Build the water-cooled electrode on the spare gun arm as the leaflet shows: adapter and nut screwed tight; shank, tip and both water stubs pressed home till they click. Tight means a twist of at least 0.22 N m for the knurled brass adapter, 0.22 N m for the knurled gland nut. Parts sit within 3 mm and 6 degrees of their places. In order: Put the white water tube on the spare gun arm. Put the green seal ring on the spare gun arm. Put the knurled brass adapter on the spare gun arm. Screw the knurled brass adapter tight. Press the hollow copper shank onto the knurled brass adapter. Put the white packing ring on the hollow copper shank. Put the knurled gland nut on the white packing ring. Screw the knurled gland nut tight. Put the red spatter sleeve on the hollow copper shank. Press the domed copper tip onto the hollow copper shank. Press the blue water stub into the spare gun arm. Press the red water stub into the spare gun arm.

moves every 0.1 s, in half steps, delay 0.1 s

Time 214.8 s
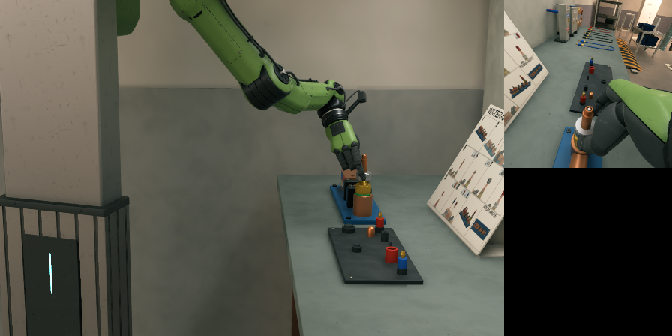C513 R568609743542590493485500401017t514524624i515570625m507544565r490541558e509553715

R501498493501472502500t500496500i500502500m500500501r500500501
R504498489501440502500t500496500i500502500
R504500489500410500500
R504502489501394497500i500502500m500500503r500500503
R505502491501392493500t501499500m500500504r500500505
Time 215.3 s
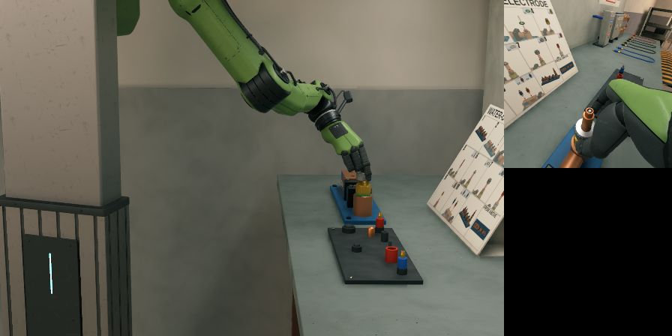C513 R569609743540591514534500406024t514519624i515573625m507544567r490540559e508552700

R504502494504394494500i500502500m500500505r500500505
R505500498503398497500i500499500m500500505r500500504
R506500499498396501500t500504500i500497500m500500503
R507500501492394506500t501508499i501492499m500500499r500500499
R508500503489402505500t500504500i500497500m500500501r500500501
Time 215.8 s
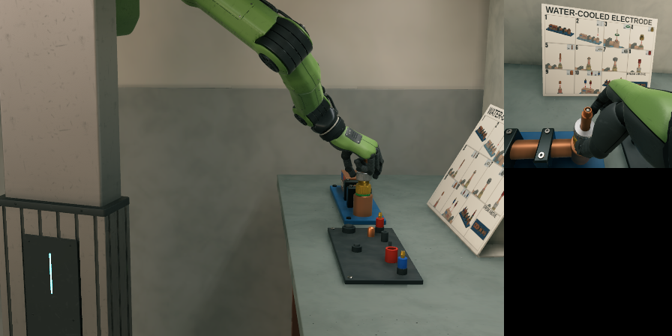C513 R569609742517590541594498466024t515519624i515573625m507543574r490540565e517528672

R508498503491414504500t500503501i500497501m500500501
R506498499496446502500t500500501i500499500r500500501
R502498499498486501500t500506499i501492498m500500498r500500498
R498500501502532499500t501512497i502488497m500500497r500500497
R496500500508572499500t500509498i501491498m500500497r500500497
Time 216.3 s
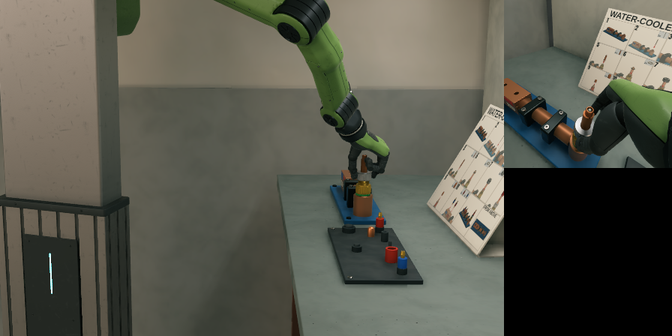C513 R570609742491592537598501522019t515523624i515570625m507543573r490540565e525514672

R493500499512594497500t501506499i500495499m500500497r500500497
R491500500511602495500t502508499i500494499m500500497r500500497
R493500503505606498500t503510498i501493498m500500497r500500497
R496500506498606501500t503511498i501491498m500500497r500501497
R499498507496606506500t503513497i501490498m500500497r500501497
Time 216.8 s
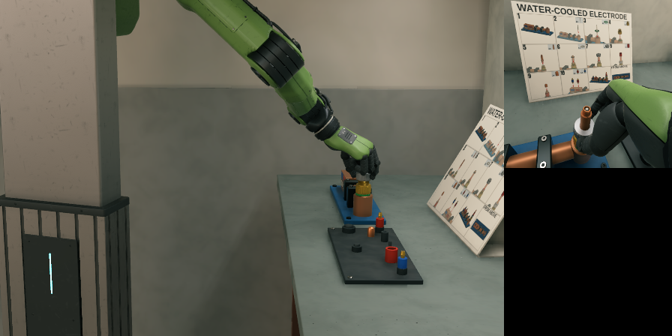C513 R569609742525589538584499446018t514523624i515569625m507543569r490540560e513536674

R499498507497608508500t503515497i501488498m500500497r500501497
R501498506498608505500m500500497r500501498
R501498508500606500500t504515497
R501500506498582496500t502507499i501494499
R501500502498544496500t500499500i500499500m500500502r500499501
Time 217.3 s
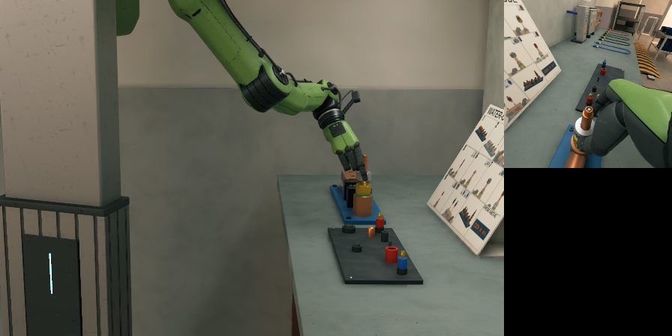C513 R568609743542591501501500400017t513524624i515569625m507543564r490542557e508553709

Rt500497500i500501499m500500502
Rt501496500i500502500
R502500499500500500500t501496500i500503500
Ri500503500
Rt500499500m500500501r500500501
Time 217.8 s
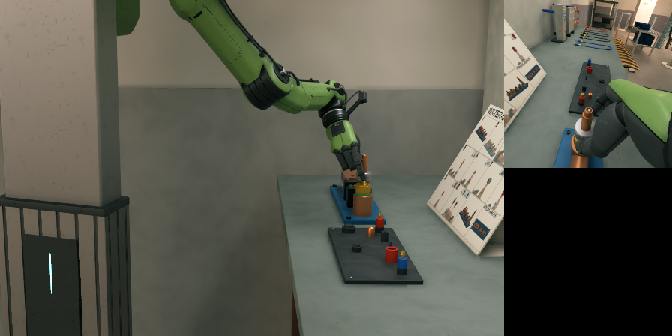C513 R568609743542590492482500402022t513520624i515571625m507543566r490541558e509553716

Rt501500500i500502500m500500504r500499504
Rt501500500i500502500m500500506r500499506
R498498501m500500506r500499506
Rr500500504
R498500501
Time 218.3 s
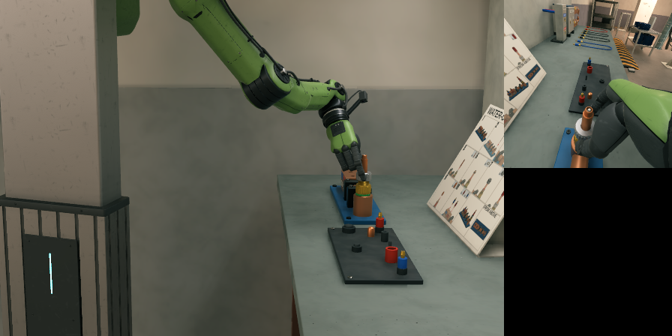C513 R569609743542590492482500402025t514519624i515575625m507543572r490540563e509553716

Rm499500501r500500501
Rr500500501
R500500500500498500500m500500501
R499500498501488502500
R501498497501470502500
R503498492501436502500
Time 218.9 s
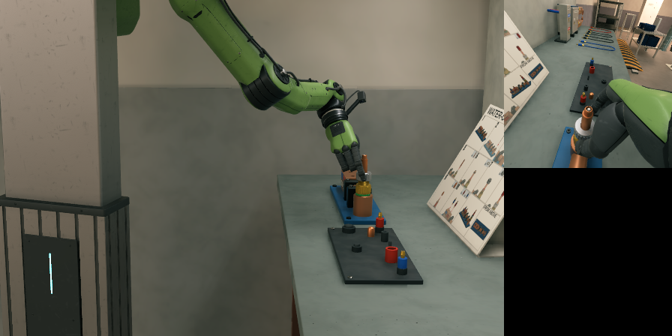C513 R568609743542591495489500401025t514519624i515575625m506543574r490540566e509553715

R502500490501408502500
R502500490501394497500
R503500492501392493500
R505502496504392494500
R505502498503394497500t501503500i500498500
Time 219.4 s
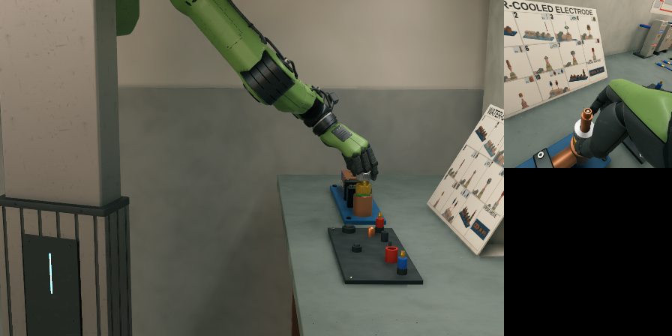C513 R569609742535590526561499421025t514519624i515575625m506543574r490540566e510546684

R506500499497394503500i500497500
R505500502492394506500t501508499i501493499m500500497r500501498
R506500504489402505500t501512498i501488498r500500497
R508498503492420501500t500500501i500499500m500500501r500500501
R504496500496456502500t499500500i500499500m500500502r500500502
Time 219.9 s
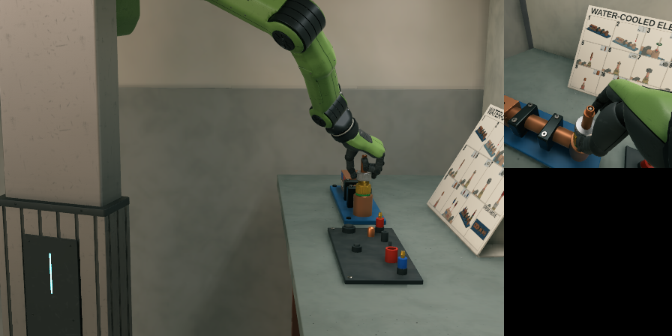C513 R569609742495592539599500514018t516524624i515571625m507543572r490540564e523517671

R500498500500494500500t500506499i501494499m500501500r500501500
R498500501504540500500t500513497i501488498m500500497r500500497
R494500501510580498500t501510498i501490498r500500497
R493500499511598495500t503512498i501490498m500500497r500500497
R491500500509604496500i501490497m500500497r500500497
